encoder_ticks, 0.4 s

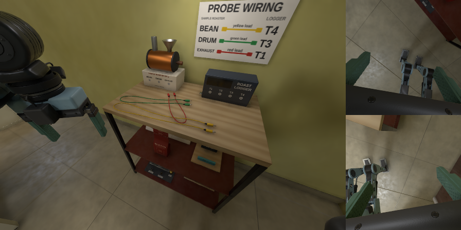R joints 71 126 -19 129 127 -91 21, 276 -438 192, 0 0 -100, 0 -100 0, 110. L joints 122 43 -63 112 101 -115 72, 452 209 155, 0 0 -100, 0 -100 0, 110. Torso joints 330. Base. Head -8 40. Camera 221 -10 390, 75 -10 -65, -13 -99 0
2854,3479,1835,3513,3491,1014,2289,110,3442,2539,1334,3324,3199,738,2862,110,330,0,0,2048,1961,2509

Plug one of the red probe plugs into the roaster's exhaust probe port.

2854,3478,1832,3512,3489,1014,2287,110,3442,2536,1333,3322,3199,737,2863,110,330,49,-12,1932,1961,2509
